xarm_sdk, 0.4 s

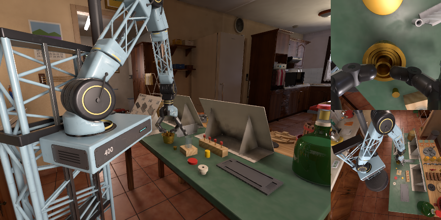R 160 490 868, 0 0 -100, 93 36 0, 19, tips 0 -27 159, 30 103 174, 0 16 161, -30 104 173. Base. Camera 492 -394 1210, -36 91 -21, 93 36 -3
arm.set_servo_cartesian([160.0, 490.4, 868.3, -179.9, 0.1, 111.2])
arm.set_gripper_position(107)
arm.move_thumb(0.0, -26.5, 158.7)
arm.move_index(30.3, 102.6, 173.7)
arm.move_middle(0.0, 16.0, 160.6)
arm.move_ring(-30.3, 103.6, 173.0)
base.move(0.0, 0.0, 0.0)

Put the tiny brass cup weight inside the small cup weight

arm.set_servo_cartesian([159.1, 488.8, 855.2, -179.9, 0.1, 110.7])
arm.set_gripper_position(93)
arm.move_thumb(0.0, -27.5, 158.7)
arm.move_index(30.3, 101.9, 173.5)
arm.move_middle(0.0, 17.0, 160.6)
arm.move_ring(-30.3, 104.6, 172.9)
